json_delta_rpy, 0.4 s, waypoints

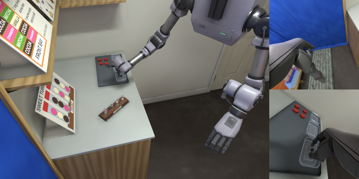R 281 -565 51, 0 0 -100, -72 -69 0, 12, tips 15 28 125, 22 65 126, 5 43 74, -11 40 66, -27 38 59. L 457 313 314, 0 0 -100, -100 0 0, 96, tips 15 12 123, 26 -105 124, 5 -106 125, -16 -106 122, -40 -102 103. Base. Camera 1023 394 1040, -50 -52 -70, -72 69 0

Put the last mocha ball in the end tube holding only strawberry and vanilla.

{"right": {"position": {"x": -20.8, "y": 1.2, "z": -11.5}, "rotation": {"roll": -0.1, "pitch": -0.1, "yaw": -11.7}, "thumb": {"thumb_x": 0.1, "thumb_y": 0.0, "thumb_z": 0.0}, "index": {"index_x": -0.4, "index_y": 0.1, "index_z": 0.0}, "middle": {"middle_x": 0.0, "middle_y": 0.0, "middle_z": 0.1}, "ring": {"ring_x": -0.1, "ring_y": -0.2, "ring_z": -0.2}, "little": {"little_x": -0.3, "little_y": -0.2, "little_z": -0.5}}, "left": {"position": {"x": -0.1, "y": -0.1, "z": 0.0}}, "base": {"forward": 0.0, "left": -0.5, "turn_left": 0.1}}
